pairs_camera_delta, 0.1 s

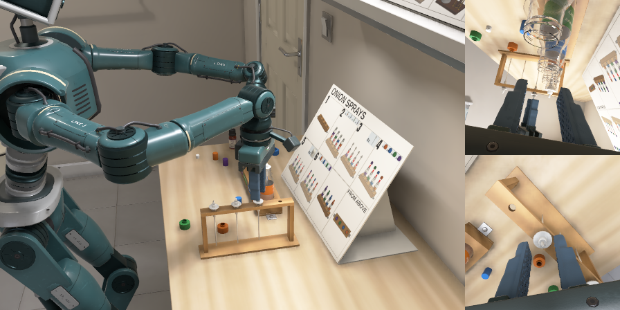R 56 79 1157, 4 90 43, -35 42 -84, 27. L 62 -50 1419, -2 88 -47, 100 -1 -6, 34. Base. Camera 1575, -4 -90 -44

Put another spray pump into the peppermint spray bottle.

R: position x=+1 y=+10 z=+5 rotation rx=+0.0 ry=+0.0 rz=-0.1 | L: position x=+0 y=+0 z=+0 | base forward=+0 left=+0 turn_left=+0.0
